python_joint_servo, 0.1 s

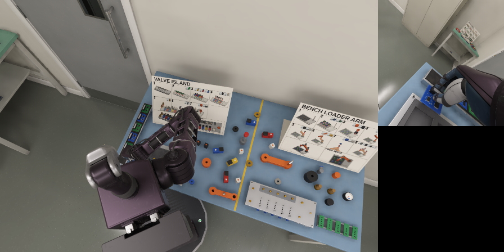R joints 55 29 -110 121 8 -60 69, 321 37 892, 1 0 -100, 69 72 1, 8, tips 13 28 105, 20 48 106, 5 49 105, -8 35 48, -18 35 43. Torso joints 802. Base. Camera -136 -143 2076, 39 -13 -91, -39 -92 -3
arm.servo_j([0.968, 0.514, -1.923, 2.114, 0.144, -1.053, 1.209])
arm.gripper.move(0.008)
arm.move_thumb(0.013, 0.028, 0.105)
arm.move_index(0.020, 0.048, 0.106)
arm.move_middle(0.005, 0.049, 0.105)
arm.move_ring(-0.008, 0.035, 0.048)
arm.move_little(-0.018, 0.035, 0.043)
torso.move(0.802)
base.move(0.000, 0.000, 0.000)

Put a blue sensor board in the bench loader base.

arm.servo_j([0.909, 0.659, -1.977, 2.242, 0.004, -1.071, 1.239])
arm.gripper.move(0.000)
arm.move_thumb(0.015, 0.041, 0.101)
arm.move_index(0.019, 0.041, 0.104)
arm.move_middle(0.005, 0.044, 0.103)
arm.move_ring(-0.009, 0.036, 0.047)
arm.move_little(-0.018, 0.035, 0.042)
